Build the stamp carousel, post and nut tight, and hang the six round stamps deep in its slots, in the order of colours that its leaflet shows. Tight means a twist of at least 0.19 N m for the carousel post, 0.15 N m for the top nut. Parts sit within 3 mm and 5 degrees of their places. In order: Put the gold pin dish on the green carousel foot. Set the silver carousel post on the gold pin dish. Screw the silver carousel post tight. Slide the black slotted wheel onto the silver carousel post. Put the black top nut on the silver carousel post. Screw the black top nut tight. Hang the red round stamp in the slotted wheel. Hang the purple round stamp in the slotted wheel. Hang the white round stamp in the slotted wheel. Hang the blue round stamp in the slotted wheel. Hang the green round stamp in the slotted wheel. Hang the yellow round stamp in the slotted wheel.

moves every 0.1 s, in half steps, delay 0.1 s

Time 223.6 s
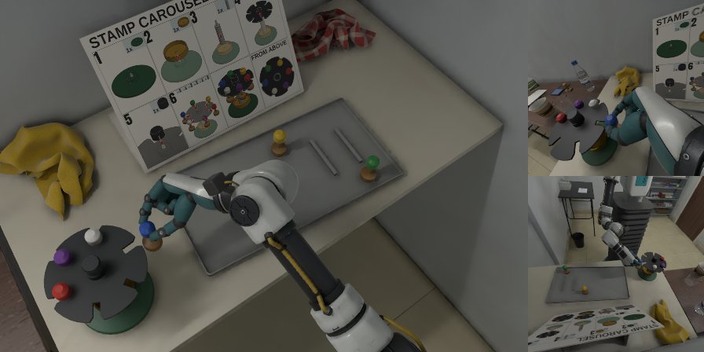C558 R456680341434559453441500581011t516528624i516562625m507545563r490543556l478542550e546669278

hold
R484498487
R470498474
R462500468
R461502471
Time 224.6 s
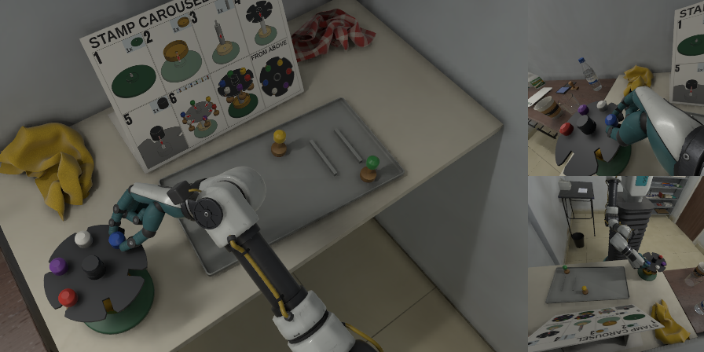C558 R443682338437559449436500577011t516528624i516562625m507545563r490543556l478542550e533669276

R452498508502484499500
R461500500502488499500
R471502493500492500500
R487502492500496500500
hold
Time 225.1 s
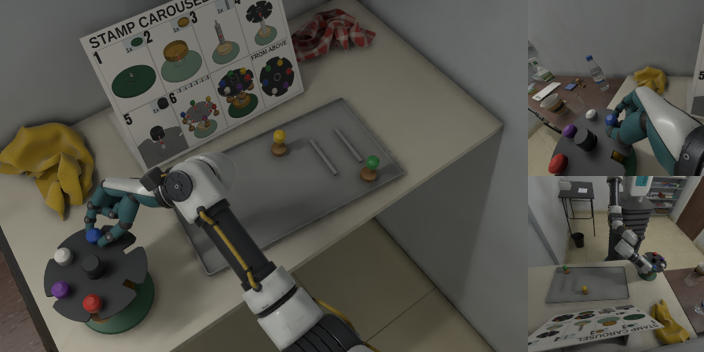C558 R434683339443559442429500570011t516528624i516562625m507545563r490543556l478542550e523663283

R499500496
hold
hold
Rt500513497i501488496
Rt500504499i500496499
R498500497t500499500i500501500
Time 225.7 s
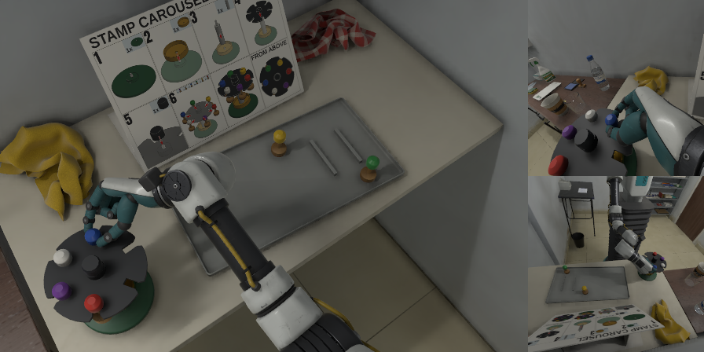C558 R434683339443559442428500570011t517528624i516563625m507545563r490543556l478542550e522663283

Rt500497500i500503500
Rt500495500i500505500
Rt499487500i500515500m500499505r500498504l501499503
Rt498486500i500517500m500499506r500499504l500499503
Rt497487500i499515499m500500506r500498507l501498506
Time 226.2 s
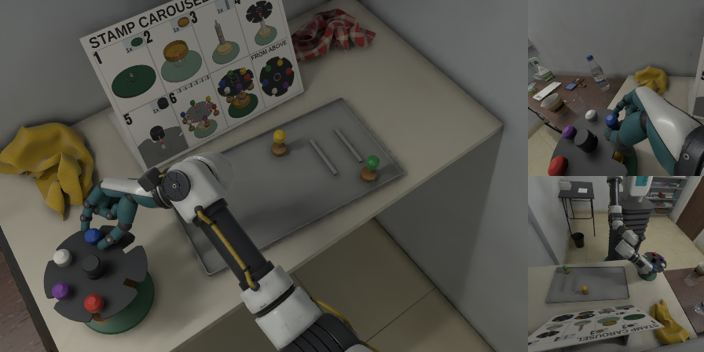C558 R433683339444559442428500570024t517519624i516573626m507544565r490542558l478541552e522662283

Rt496491500i499504500m500500506r500500504l500499503
Ri499497500m500500505r500500503
Rt496496500m500499504r500500502l500500502
Rt495498500i500497500r500500502
Rt495500500r500500502
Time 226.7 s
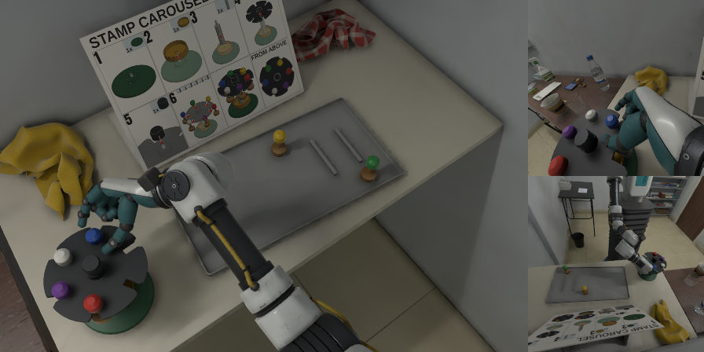C558 R433683339444559442428500570036t517510624i515578625m506543574r490541564l478539558e522662283

Ri500499500l501500502
Rt494501499r500499501
Rt494502499
Rt494503500r500499501
hold
Rt494504500
hold
Rt493504499
Rt493505499
R499500498
Rt493505499
hold
Rt493505499
R500498500
R507480507
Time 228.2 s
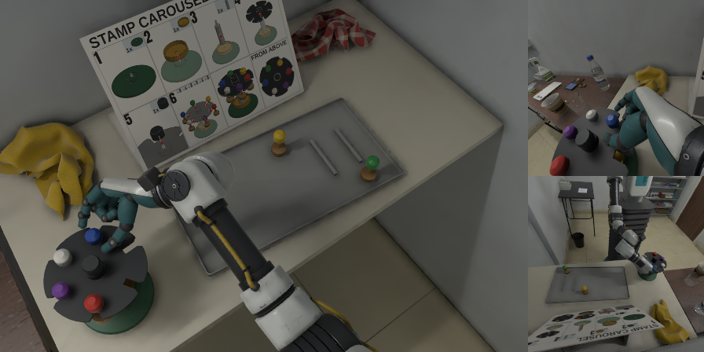C558 R434683339444558442428500570031t515514624i515578625m506543574r490540566l479539559e522662283

R520464515t494504500
R543458524502508499500t498501500
R564468527502518499500t504499501
R583486523500528500500t505498501
R595502523500534500500t505498500
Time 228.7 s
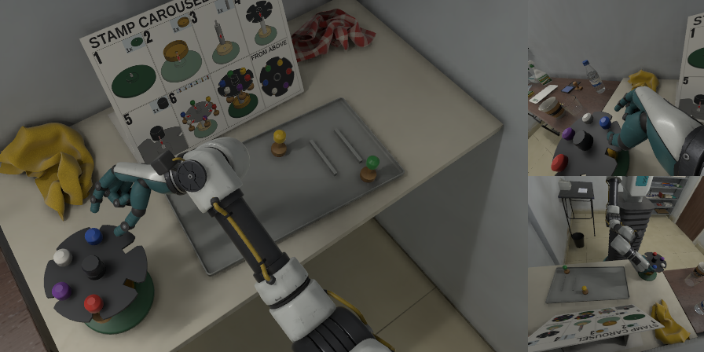C558 R439677343442559444431501572027t509518624i515578625m506543574r490540566l479539559e528663285

R601512521500536500500
R601516521499538498500t501500500
R600516519499538498500
R600516519499538498500
R596514520502538499500
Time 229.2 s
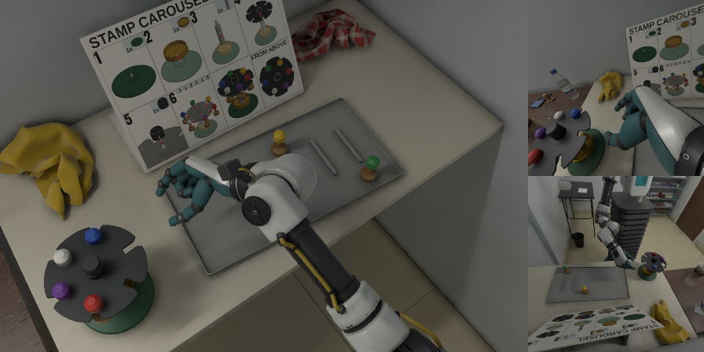C558 R466680351427560466459501591029t515516624i515577625m506543574r490540566l479539559e554669278

R591514521502538499500
R591512521502538499500
R594512521499538498500
R597512522499538498500
R601512524499540498500
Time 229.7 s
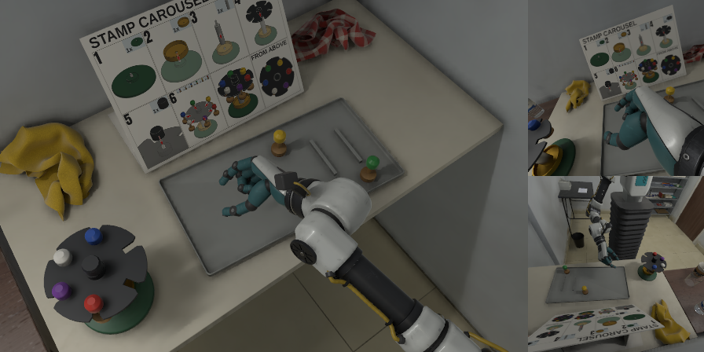C558 R490683357421561492491501600029t515516624i515577625m506543574r490540566l479539559e577666271

R598512523501538497500
R596514524501538497500
R594514525502540499500
R593514527500540500500
R595516523499540498500
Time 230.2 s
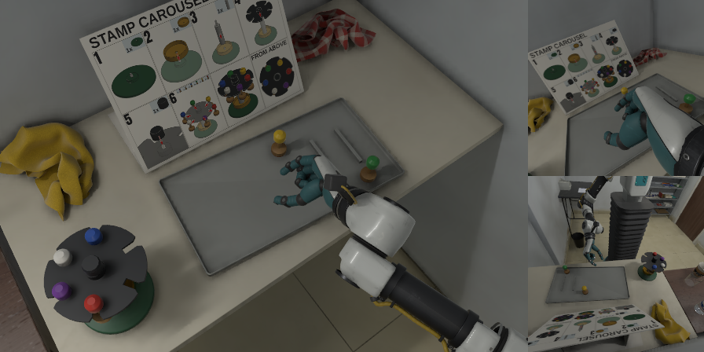C558 R515687364424562518524501597029t515517624i515577625m506543574r490540566l479539559e595657268

R594516521501540497500
R594516521502540499500
R595516523500540500500
R597514522499540498500
R596514520499540498500
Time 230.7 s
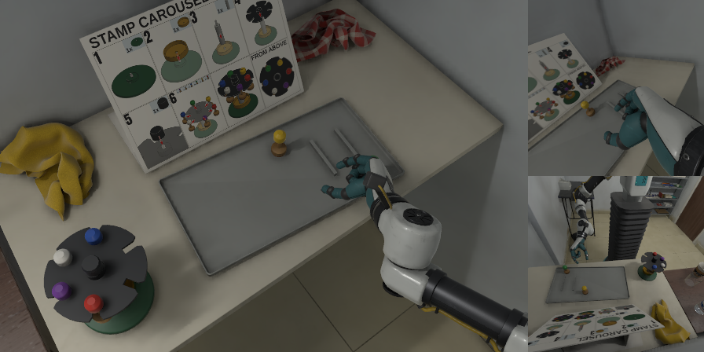C558 R540692371435563542555501584029t515517624i515577625m506543574r490540566l479539559e606646269

R593512519502538499500
R586512519502536499500
R566506518501528497500
R544502516499520498500
R521500510499512498500
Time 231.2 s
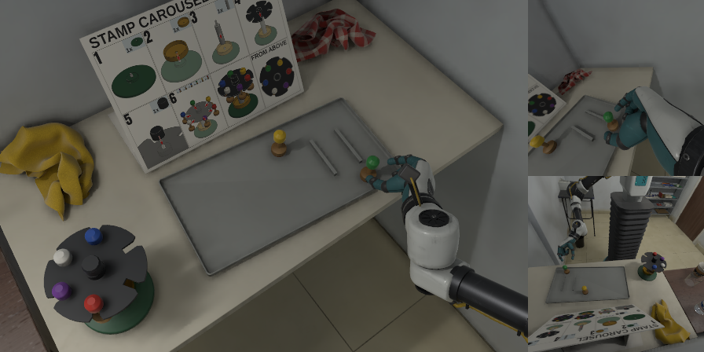C558 R561695376450564559576500565029t515517624i515577625m506543574r490540566l479539559e611640271

R508500504
R500500500500502500500
hold
hold
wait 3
R497498502
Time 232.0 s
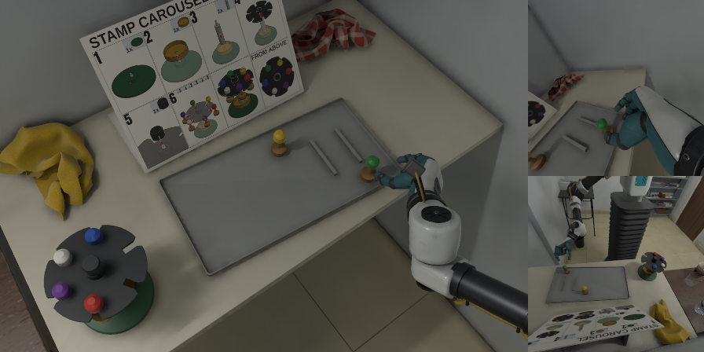C558 R566696378455564562581500559029t515517624i515577625m506543574r490540566l479539559e610641271

hold
hold
R497496499
hold
R497498502
R489510512
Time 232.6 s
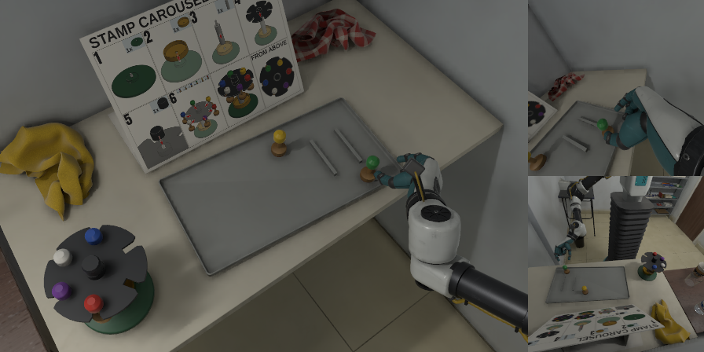C558 R566696379455564562581500559029t515517624i515577625m506543574r490540566l479539559e610641271

R480522523
R474530530
R475528531
R479522526
R483516518
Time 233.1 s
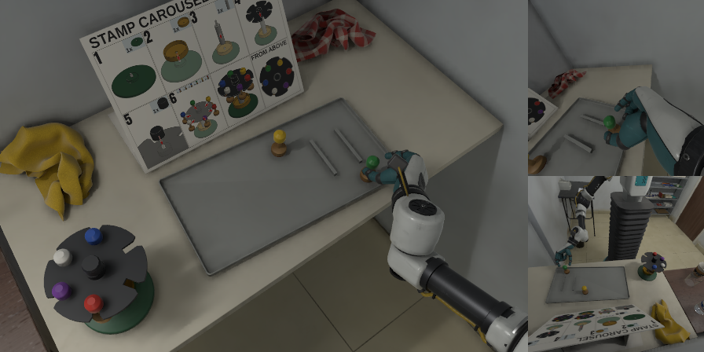C558 R562702385455564562581500559029t515517624i515577625m506543574r490540566l479539559e599653271

hold
R497500502
hold
hold
R499498498
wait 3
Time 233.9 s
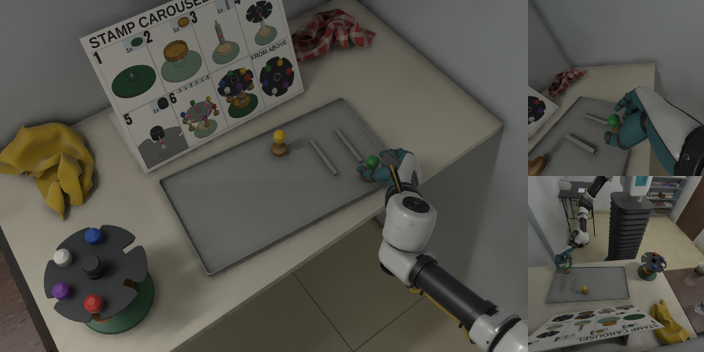C558 R560704387455564562581500559029t515517624i515577625m506543574r490540566l479539559e594656271

R498494497t500506500i500494500
R499494496t500512500i500488500
R499494496t500512500i500488500
Rt500511500i501489500
R499496498t500502499i500496499
Rt501508497i501491497m500500498r500501498l500500498
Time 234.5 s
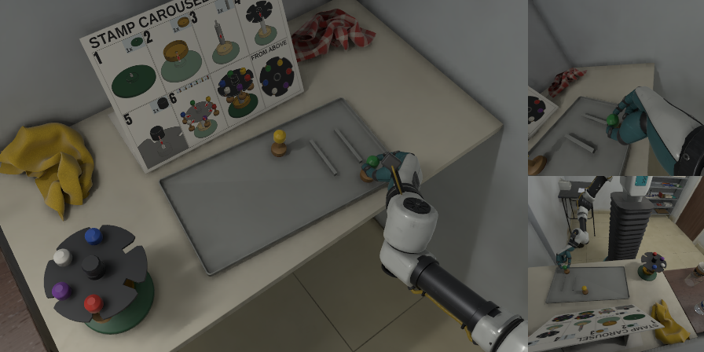C558 R561703386455564562581500559012t515528625i515566626m507543574r490540566l479539559e595656271

Rt501514495i502486495m500500497r500500497
R499494498t502517495i503485495m500500497r500500497l501500497
R499484498m500500497r500500497
R500474500m500500497r500500497l501501498
R500468500m500500497r500500497l500500498
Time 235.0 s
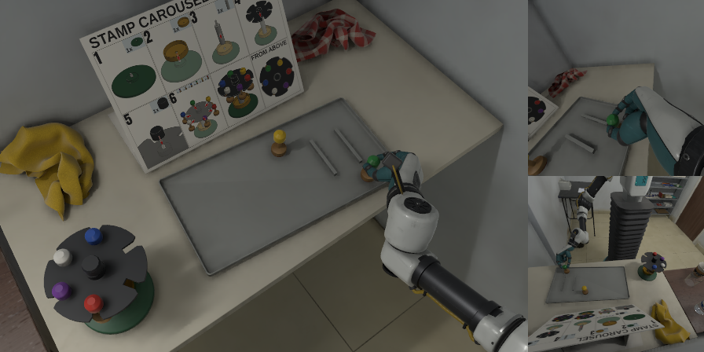C558 R561702386455564562581500559010t515529624i516564625m507543570r490540563l479539556e596655271

R497468499m500500497r500500497l500500498
R496478498
R496488498m500500497r500501497l500501498
hold
hold
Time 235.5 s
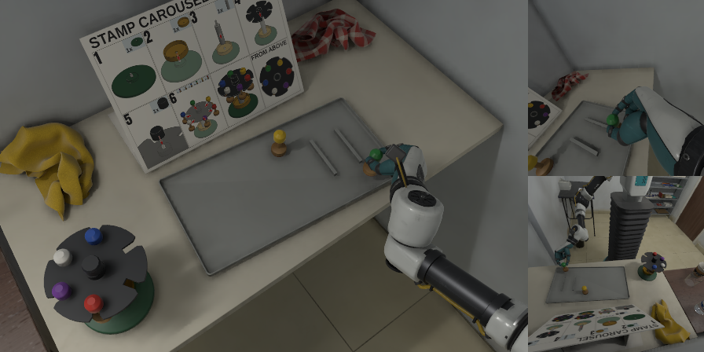C558 R561697386455564562581500559010t515529624i516564625m507543566r490540559l479540553e600652272

Rm500501498r500501499l500501498
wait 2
R476494490500492500500m500501499r500501499
R451490480500482500500
R425486468500470500500
R409482462500464500500
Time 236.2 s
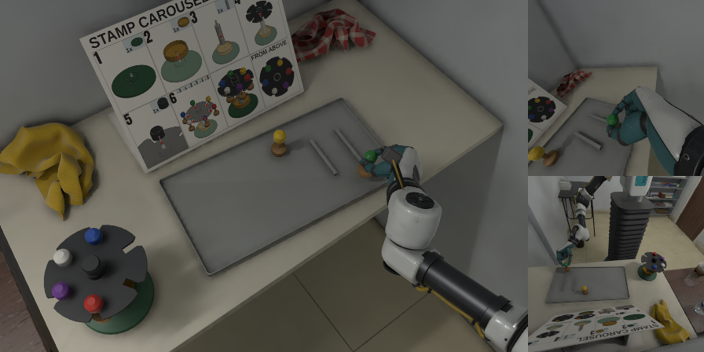C558 R558697385453564560579500562010t515529624i516564625m507545563r490542556l478541551e600652272

R399480457500460500500
R394482458500460500500
R392482457500458500500
R391482460500460500500
R393482459500460500500
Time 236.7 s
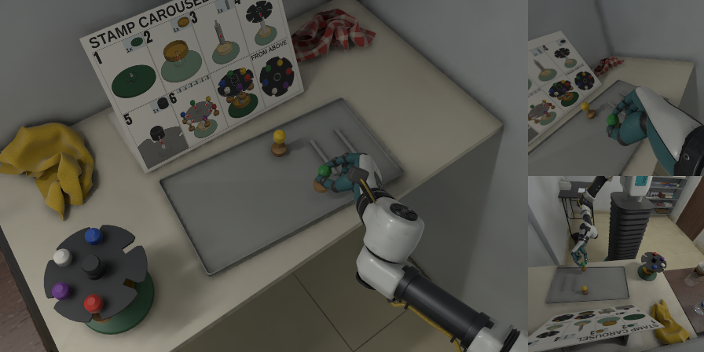C558 R531693373435564540553500585011t515529624i516564625m507545562r490542556l478542551e595657267

R392480457500460500500
R396480457500458500500
R397480458500458500500t503516496r499501500
R398482460500458500500
R398484460500460500500
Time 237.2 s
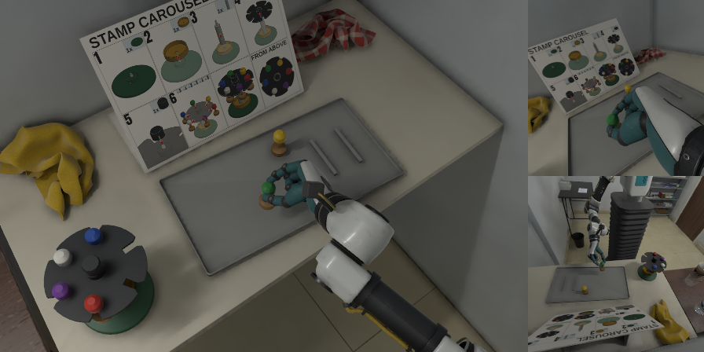C558 R504689362425564516520500598010t515529624i516564625m507545562r490543556l478542551e582666264

R399484457499460498500
R395482452499460498500
R393484452499458498500
R392486455500458500500
R392484462500460500500
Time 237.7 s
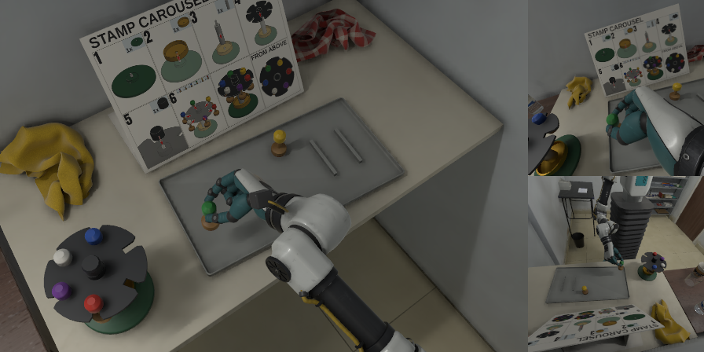C558 R478685350424564489486500599010t517529624i516564625m507545562r490543556l478542551e562673265

R398482467500462500500
R419484473499470498500
R445486476499478498500
R473490485500488500500
R490494492
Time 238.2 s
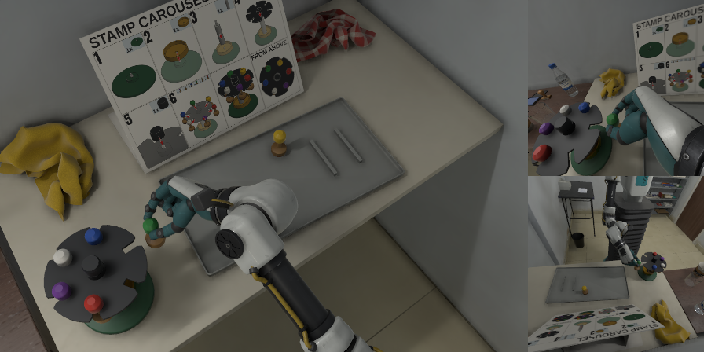C558 R456682342430564468458500591010t517529624i516564625m507545562r490543556l478542551e542673269

R498496497
hold
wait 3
R501496497
hold
hold
